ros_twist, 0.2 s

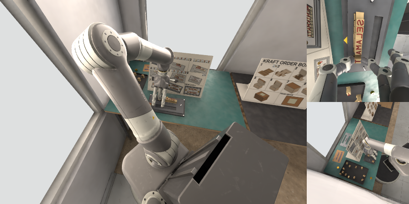R 334 -270 58, -10 15 -98, -58 79 18, 15, tips 0 -21 176, 30 95 177, 0 17 178, -30 95 176. Base. Head -42 54. Camera -6 107 678, 43 -40 -81, -68 -74 0

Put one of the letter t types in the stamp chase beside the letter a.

twist: {linear: {x: 0.003, y: 0.000, z: -0.015}, angular: {x: 0.06, y: -0.04, z: 0.00}}
gripper: {position: 0.000}
thumb: {thumb_x: 0.000, thumb_y: 0.000, thumb_z: 0.000}
index: {index_x: 0.000, index_y: 0.000, index_z: 0.000}
middle: {middle_x: 0.000, middle_y: 0.000, middle_z: 0.000}
ring: {ring_x: 0.000, ring_y: 0.000, ring_z: 0.000}
cmd_vel: {linear: {x: 0.000, y: 0.000}, angular: {z: 0.00}}
head: {pan: 0.00, tilt: 0.00}
